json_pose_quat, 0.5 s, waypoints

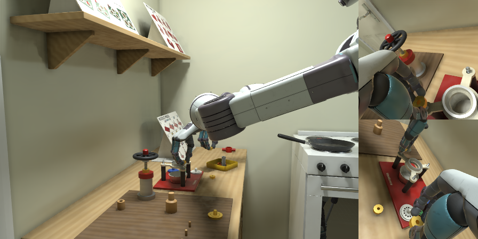R 686 -349 144, 0 0 -100, 61 79 0, 17, tips 22 39 153, 34 77 155, 9 76 154. L 729 -78 133, 0 0 -100, -53 -85 0, 17, tips 21 -39 153, 33 -78 155, 9 -75 154. Base. Camera 281 1089 457, 37 -92 -12, -93 -37 -1
{"right": {"position": [0.686, -0.349, 0.144], "rotation": [0.001, 0.321, 0.947, 0.001], "gripper": 0.017, "thumb": [0.022, 0.039, 0.153], "index": [0.034, 0.077, 0.155], "middle": [0.009, 0.076, 0.154]}, "left": {"position": [0.729, -0.078, 0.133], "rotation": [0.001, -0.961, 0.277, 0.000], "gripper": 0.017, "thumb": [0.021, -0.039, 0.153], "index": [0.033, -0.078, 0.155], "middle": [0.009, -0.075, 0.154]}, "base": [0.000, 0.000, 0.000]}

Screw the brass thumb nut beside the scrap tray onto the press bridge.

{"right": {"position": [0.685, -0.349, 0.144], "gripper": 0.002, "thumb": [0.023, 0.052, 0.150], "index": [0.033, 0.070, 0.153], "middle": [0.009, 0.070, 0.152]}, "left": {"position": [0.729, -0.079, 0.130], "gripper": 0.003, "thumb": [0.022, -0.051, 0.150], "index": [0.032, -0.070, 0.153], "middle": [0.009, -0.070, 0.152]}}
